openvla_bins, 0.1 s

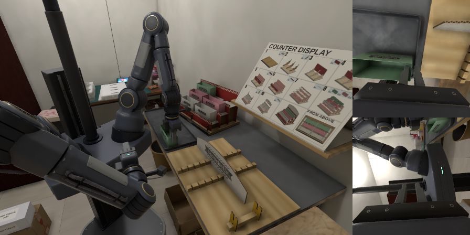R -176 112 638, -36 -43 83, 3 88 47, 22. L -15 106 911, 3 88 47, 37 43 -82, 13. Base. Camera 585, -4 -88 -47

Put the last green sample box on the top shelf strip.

128 128 128 128 128 128 52 128 128 128 128 128 128 0 128 128 128
